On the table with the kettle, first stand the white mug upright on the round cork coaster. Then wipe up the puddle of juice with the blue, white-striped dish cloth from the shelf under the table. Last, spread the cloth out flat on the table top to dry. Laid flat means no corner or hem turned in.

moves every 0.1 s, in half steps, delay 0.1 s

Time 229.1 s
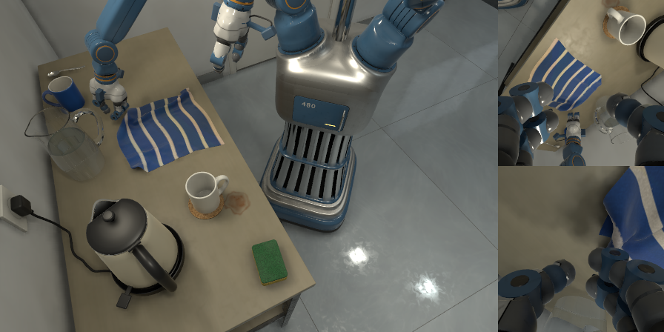C556 R382678431476596488594520471010t500483616i515516617m485516617e451582468 L482608401471595489471480406045t500535616i516466617m485467618e575557414

R510534501 L502498500
R510524501
R506512501
hold
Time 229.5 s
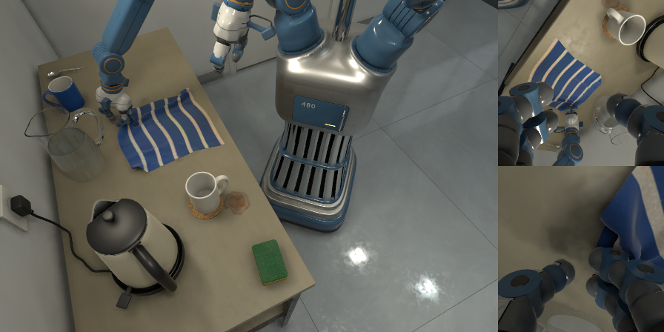C556 R383686431475596488594521472010t500483616i515516617m485516617e450586467 L482608401471595489471480406045t500535616i516466617m485467618e575557414

hold
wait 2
R500500500
R500502498
R500504500
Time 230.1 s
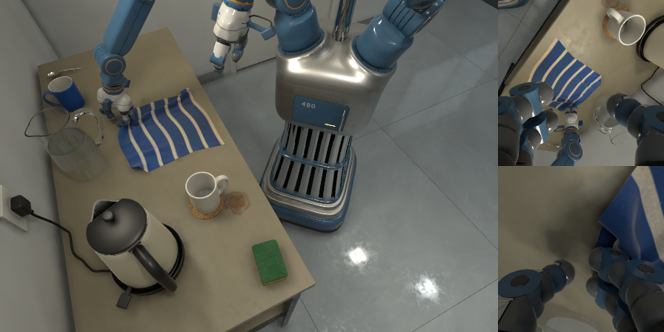C556 R383687431475596488593521472010t500483616i515516617m485516617e449586467 L482608401471595489471480406045t500535616i516466617m485467618e575557414

hold
R494502503
R488500505
R483500510
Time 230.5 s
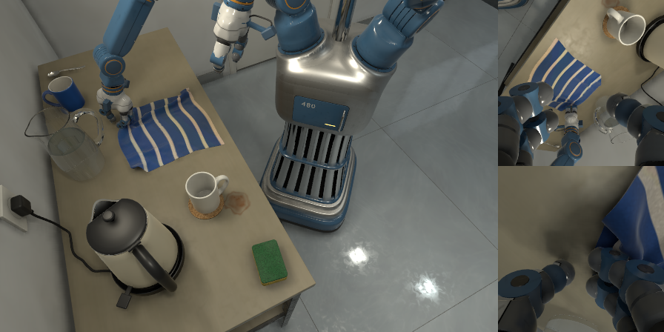C556 R382687431475596488594521472010t500483616i515515617m485516617e449587467 L482608401471595489471480406045t500535616i516466617m485467618e575557414

R479502514
R477500516
R473500516
R469500517
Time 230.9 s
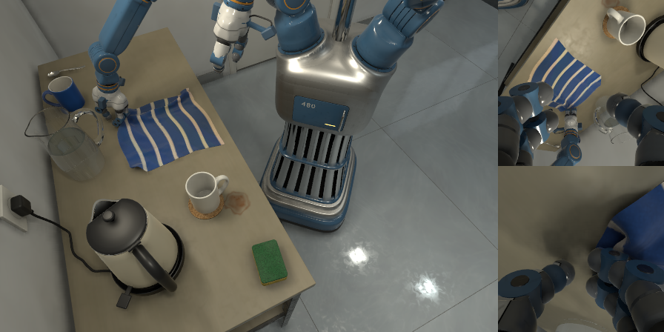C556 R377687434475596488594521472010t500483616i515515617m485516617e447589468 L482608401471595489471480406045t500535616i516466617m485467618e575557414

R469498517
R469498517
R471498515
R475498516
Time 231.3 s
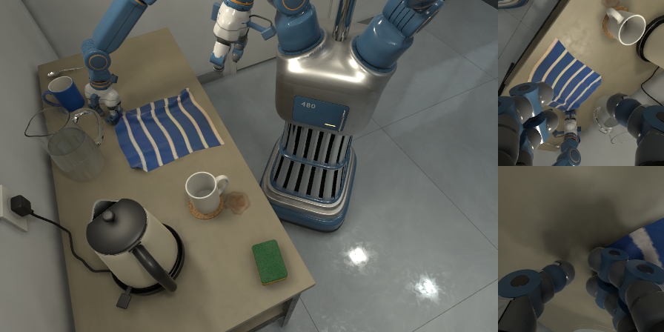C556 R371687437475596488594521472010t500483616i515515617m485516617e445594471 L482608401471595489471480406045t500535616i516466617m485467618e575557414

R479500512
R483502510
R488502505
R494502503
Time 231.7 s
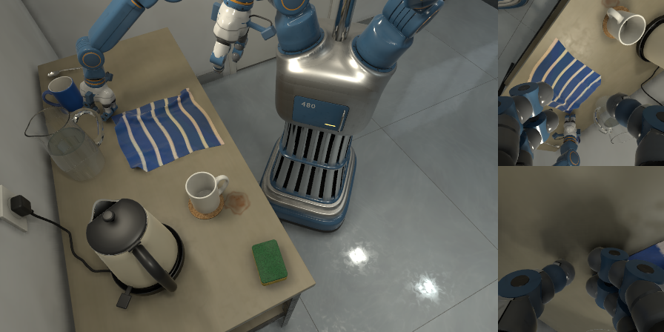C556 R366687440475596488594521471010t500483616i515515617m485516617e443599472 L482608401471595489471480406045t500535616i516466617m485467618e575557414

hold
hold
R517472514498500500500
R534448525498504498500
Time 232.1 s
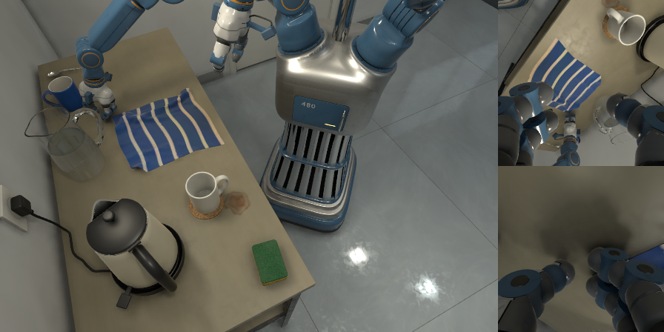C556 R366687440475596488594521472010t500483616i515515617m485516617e443600472 L482608401471595489471480406045t500535616i516466617m485467618e575557414

R542456524499518492500
R546484520501532488500
R554498519501540484500
R564496524501544484500
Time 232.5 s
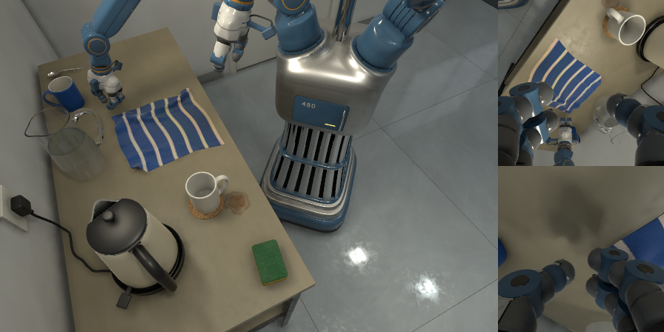C556 R376680445479597492588515456010t500483616i515515617m485516617e447586475 L482608401471595489471480406045t500535616i516466617m485467618e575557414

R571492528501544484500
R571494528501542484500
R569498526503542484500
R566498524503542484500
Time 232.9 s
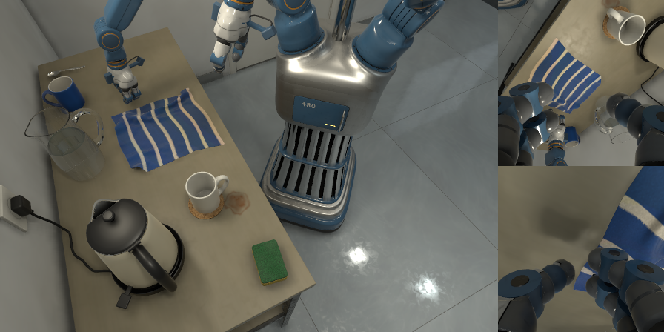C556 R391679451489599497570506429010t500483616i515515617m485516617e452577475 L482608401471595489471480406045t500535616i516466617m485467618e575557414

R558500521501540484500
R548506516501534486500
R535526505501520492500
R524544496
